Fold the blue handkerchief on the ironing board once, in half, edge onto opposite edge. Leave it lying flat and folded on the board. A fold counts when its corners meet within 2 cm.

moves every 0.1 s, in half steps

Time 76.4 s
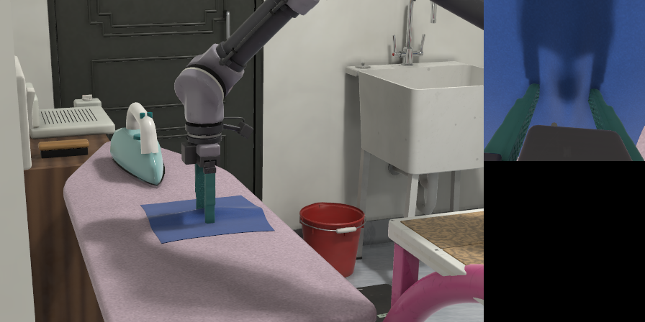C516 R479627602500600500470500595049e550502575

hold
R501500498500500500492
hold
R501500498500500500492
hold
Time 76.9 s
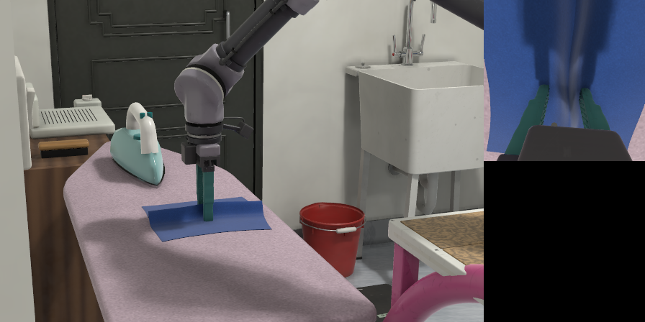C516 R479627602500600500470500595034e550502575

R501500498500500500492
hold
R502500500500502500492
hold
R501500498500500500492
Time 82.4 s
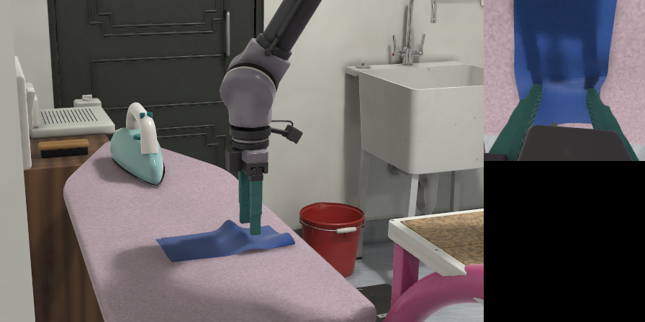C516 R501624574500600500470500596050e557481562

R531526507
R520516505
R515510502
R517502508
R520496513
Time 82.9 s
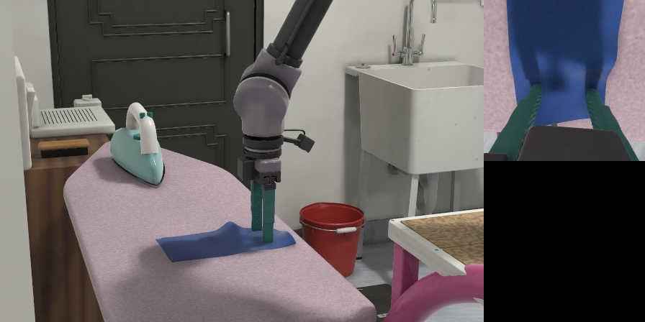C516 R506627576500600500470500596050e557482564

R515484511
R504468501
R501442496
R503428495
R503446497
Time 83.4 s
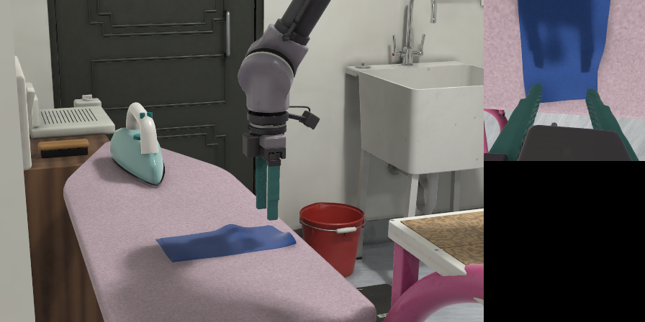C516 R508615577500600500470500596050e564475563

hold
hold
hold
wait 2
R510498506
R518502512
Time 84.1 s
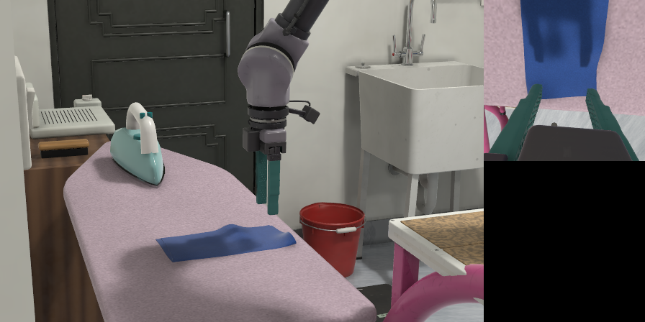C516 R508614577500600500470500596050e565473562

R519516510
R515530500
R510538491
R507538488
R505534488
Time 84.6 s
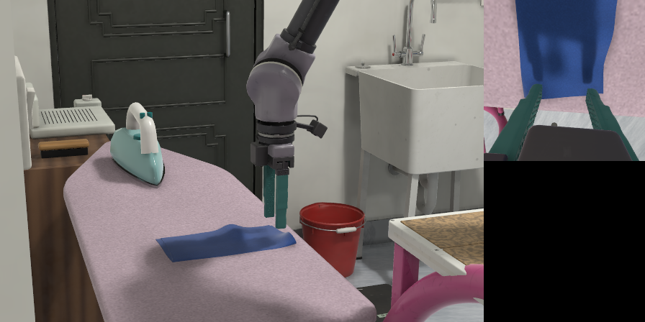C516 R511622577500600500470500596050e563477564

R506528490
R504518493
R505510497
R510504498
R514496497
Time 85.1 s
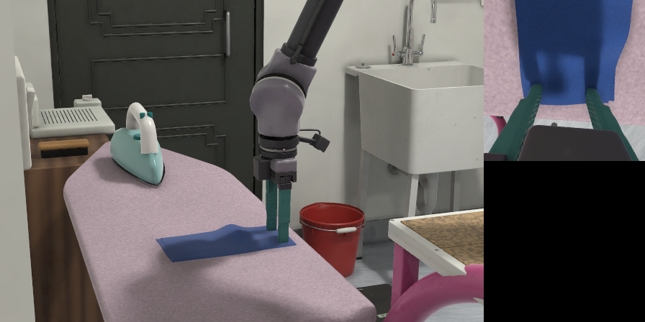C516 R513627576500600500470500596050e560479565

R512484497
R503468497
R501444496
R501428496
R501446496
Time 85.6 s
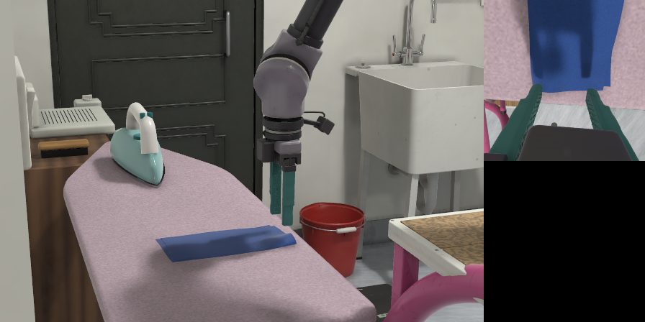C516 R514617575500600500470500595050e567472562

hold
R501498498
hold
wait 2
R503464497
R509432494500500500522
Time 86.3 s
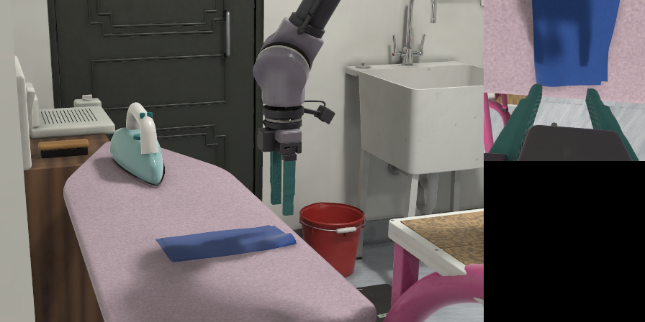C516 R514612575500600500470500596050e569470561

R514418490
R518432489
R518446489
R514462490
R509478494
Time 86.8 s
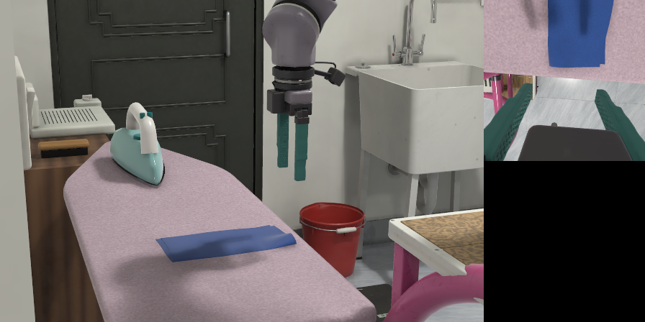C516 R518596573500600500470500596072e580460555

hold
hold
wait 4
R500500498
hold
hold
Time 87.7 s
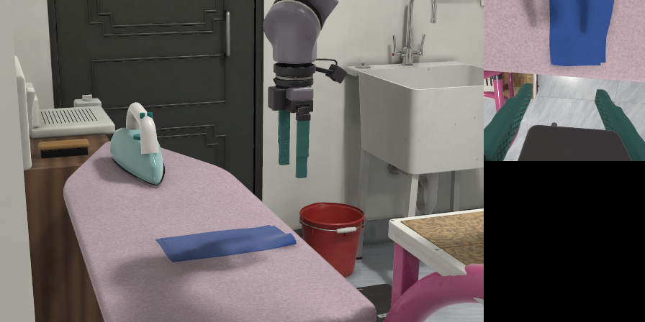C516 R518596573500600500470500596072e580460554

hold
hold
hold
hold
hold
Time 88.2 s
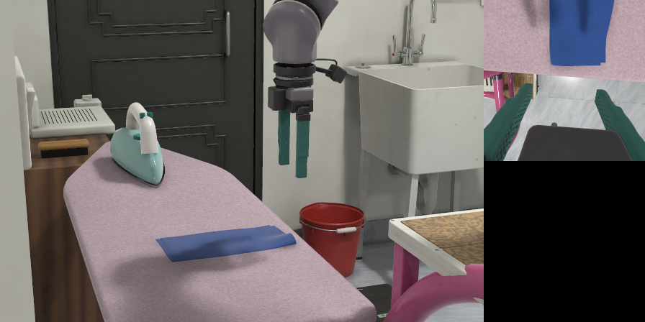C516 R518596573500600500470500596072e580460554

hold
hold
hold
hold
hold
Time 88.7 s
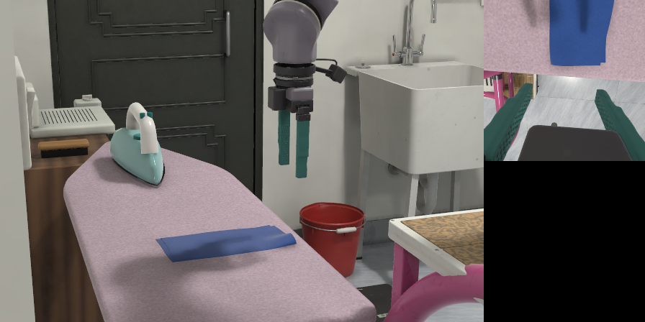C516 R518596573500600500470500596072e580460554

done
